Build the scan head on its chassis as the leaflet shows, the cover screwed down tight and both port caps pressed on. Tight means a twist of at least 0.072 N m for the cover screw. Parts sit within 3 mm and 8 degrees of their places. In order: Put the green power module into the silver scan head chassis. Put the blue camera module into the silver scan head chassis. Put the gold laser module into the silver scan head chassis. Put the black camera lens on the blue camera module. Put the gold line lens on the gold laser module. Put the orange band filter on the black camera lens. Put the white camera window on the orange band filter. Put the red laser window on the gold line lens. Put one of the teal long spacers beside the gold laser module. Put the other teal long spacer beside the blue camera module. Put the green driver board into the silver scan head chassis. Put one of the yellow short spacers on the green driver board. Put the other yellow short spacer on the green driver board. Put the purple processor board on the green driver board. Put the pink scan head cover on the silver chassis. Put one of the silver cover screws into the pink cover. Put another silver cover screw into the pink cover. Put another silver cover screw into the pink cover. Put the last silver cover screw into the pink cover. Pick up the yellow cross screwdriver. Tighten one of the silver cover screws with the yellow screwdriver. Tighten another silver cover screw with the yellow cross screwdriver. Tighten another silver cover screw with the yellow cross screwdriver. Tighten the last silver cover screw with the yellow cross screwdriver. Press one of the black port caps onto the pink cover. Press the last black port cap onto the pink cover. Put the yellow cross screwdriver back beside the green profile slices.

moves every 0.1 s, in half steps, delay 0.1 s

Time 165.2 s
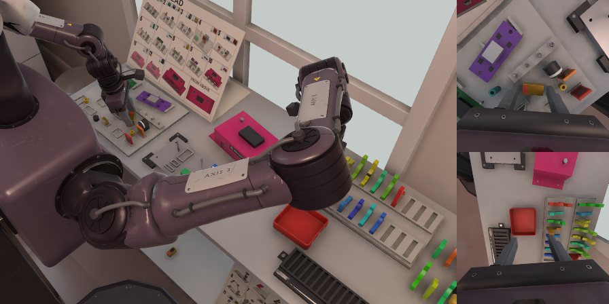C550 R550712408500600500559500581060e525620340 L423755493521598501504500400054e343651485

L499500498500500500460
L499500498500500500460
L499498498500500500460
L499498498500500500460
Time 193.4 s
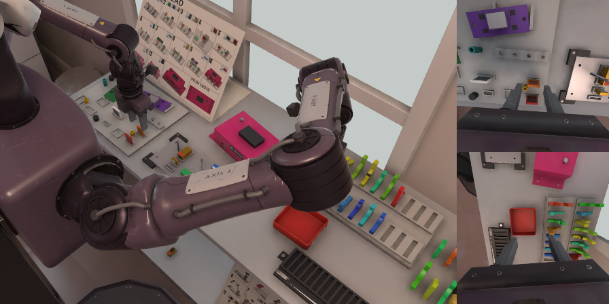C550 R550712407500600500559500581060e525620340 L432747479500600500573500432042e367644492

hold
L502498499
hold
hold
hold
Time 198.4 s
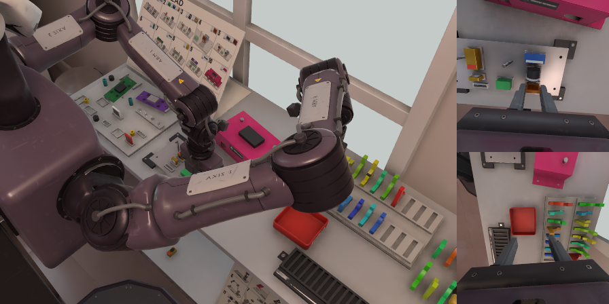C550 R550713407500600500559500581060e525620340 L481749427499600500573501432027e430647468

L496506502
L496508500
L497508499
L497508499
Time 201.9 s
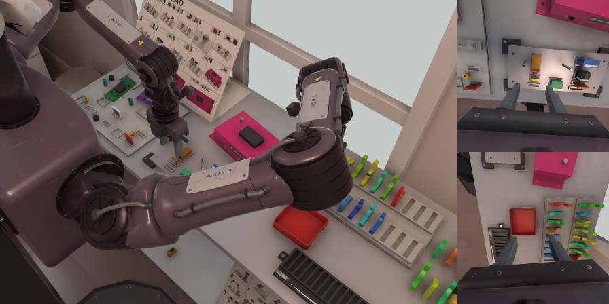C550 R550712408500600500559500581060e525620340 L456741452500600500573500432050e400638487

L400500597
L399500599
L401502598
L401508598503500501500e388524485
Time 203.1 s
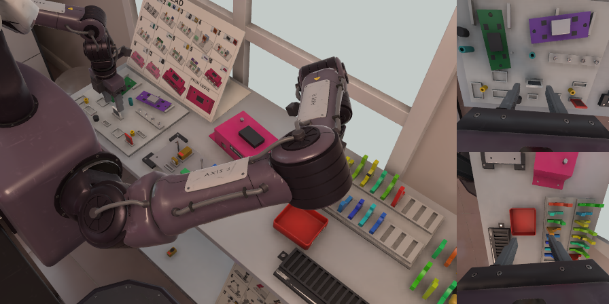C550 R550712407500600500559500581060e525619340 L411747499500600500573500432050e345646486

hold
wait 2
L501498497
hold
hold
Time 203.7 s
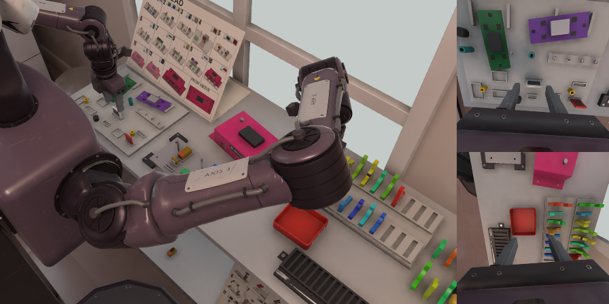C550 R550712407500600500559500581060e525619340 L411747498500600501573501432050e345646486

hold
L499504494499498498500
L499514494
L500528496
L498536496e513522507
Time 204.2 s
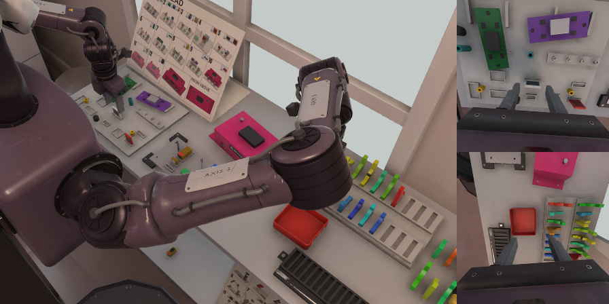C550 R550712407500600500559500581060e525619340 L411748498501600500574500432050e345647486

L499530498
L497518499
L499506498
hold
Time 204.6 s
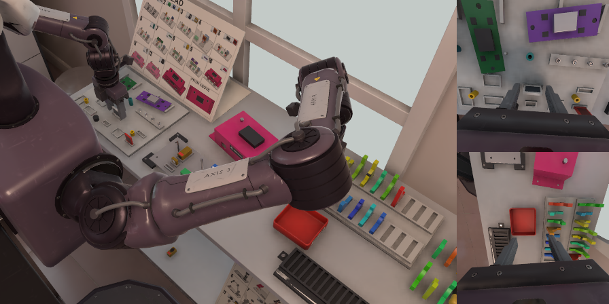C550 R550712408500600500559500581060e525620340 L411755498500600500574500432050e347650487

hold
L499498498500500500460
L499498498500500500460
L499498498500500500460
hold
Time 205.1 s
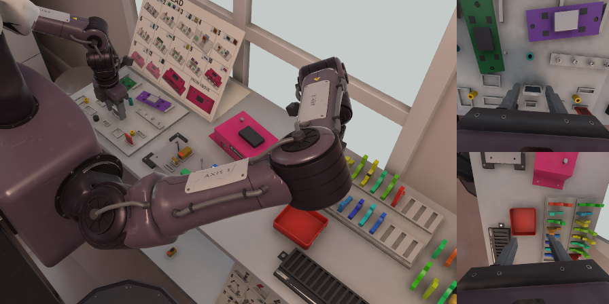C550 R550712407500600500559500581060e525620340 L411755498500600500573500432050e347650487

hold
L499498498500500500460
hold
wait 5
L499486498
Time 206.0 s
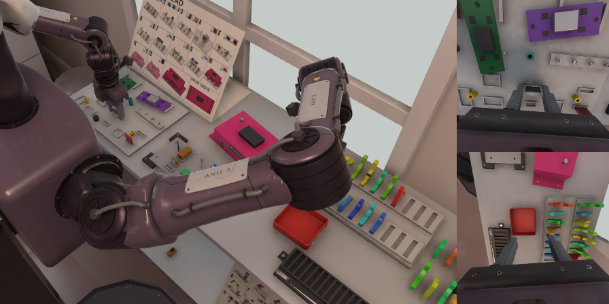C550 R550712407500600500559500581060e525620340 L411755498500600500574500432035e347650487

L499468498
L502442495
L507426487
L526432468
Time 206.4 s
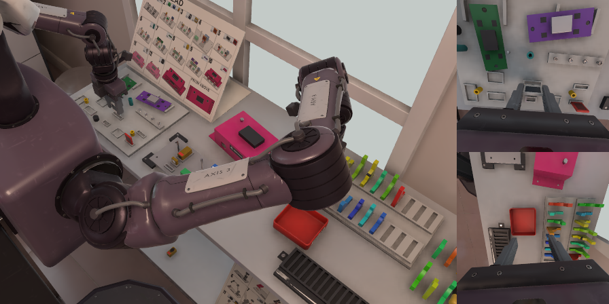C550 R550712408500600500559500581060e525620340 L411748498501600500573499432035e344648486

L546452446
L569476425501500502500e573480527
L583492410e596482531
L589498403e615490525
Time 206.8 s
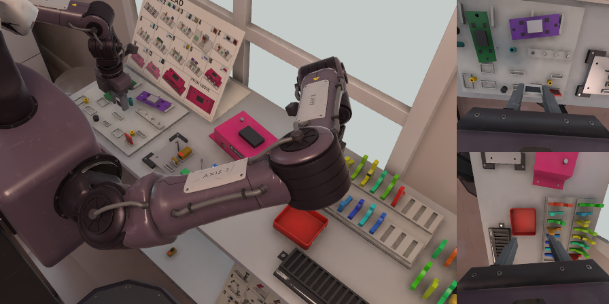C550 R550712407500600500559500581060e525620340 L421738487500600500574500432035e351645488

L587500399e622496516
L587498399e630490505
L588498401e634478492
L587500404e634488478
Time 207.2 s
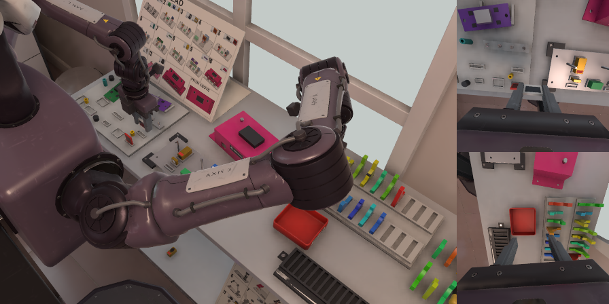C550 R550712408500600500559500581060e525619340 L441738466500600501574501432035e378642492

L587498404e632488463
L588498401e628484452
L587498404e617494444
L582498407
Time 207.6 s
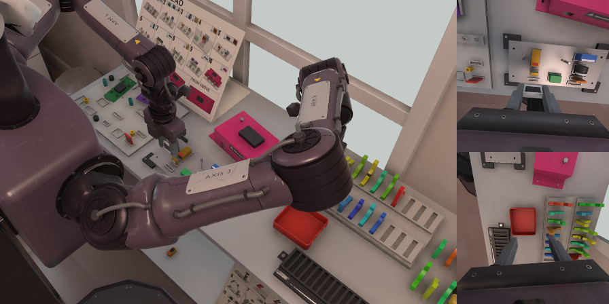C550 R550713407500600500559500581060e525620340 L460738444500600501574501432035e407639484

L573502416502502499500
L553514438
L530530463
L512548484
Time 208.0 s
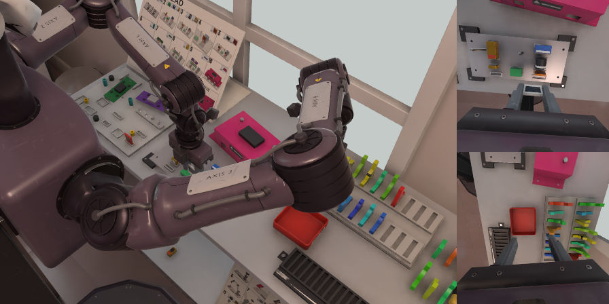C550 R551713407500600500559500581060e525620340 L476739426499600502573502432035e427641471

L501556497
L496544502
L498526501
L497510499
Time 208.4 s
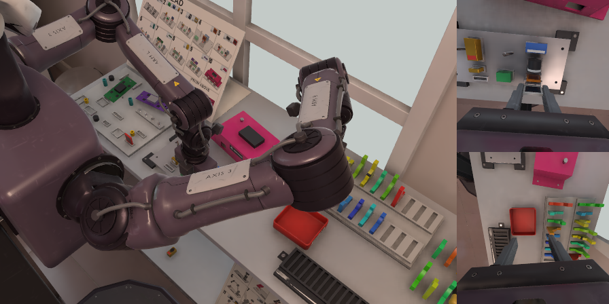C550 R550712407500600500559500581060e525620340 L478750424500600501573501432035e430648468

hold
hold
hold
hold
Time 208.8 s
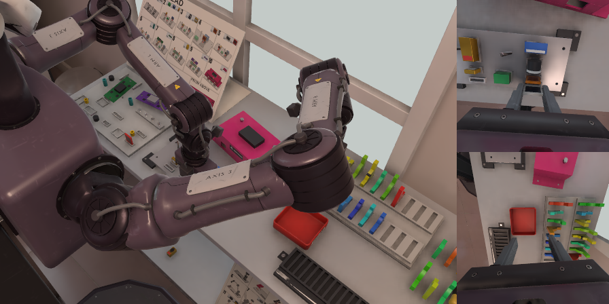C550 R550712407500600500559500581060e525620340 L478751424500600501573501432035e430649468

hold
hold
L496498500
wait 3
L496500502
L496502502497500499500
L497504499
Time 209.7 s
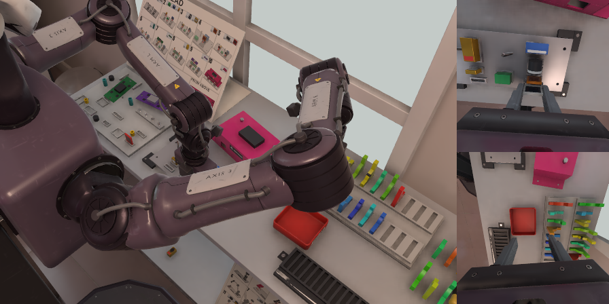C550 R550713407500600500559500581060e525620340 L478751425500600501573501432035e430649469

L497506499
L497508499
L497508499
L498508501
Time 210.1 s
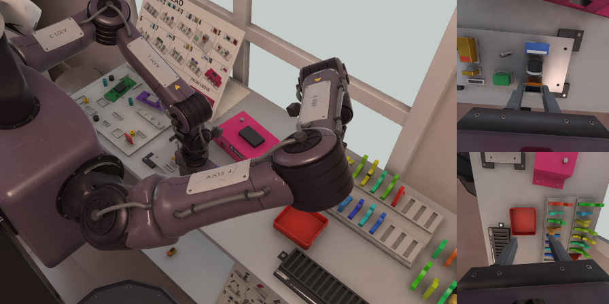C550 R550713407500600500559500581060e525620340 L478753424500600500573500432035e430650469

L498508501
hold
hold
hold
L496502502500500500510
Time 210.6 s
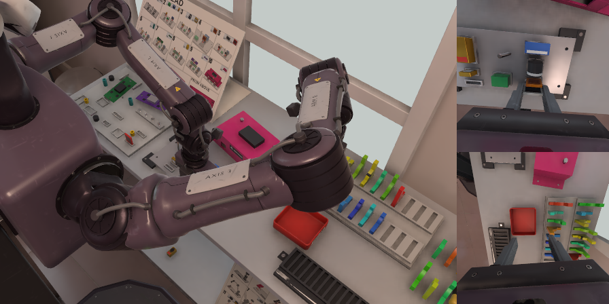C550 R550712407500600500559500581060e525620340 L478754424500600500573500432035e430651469

L496502502500500500507
hold
hold
L497498499
hold
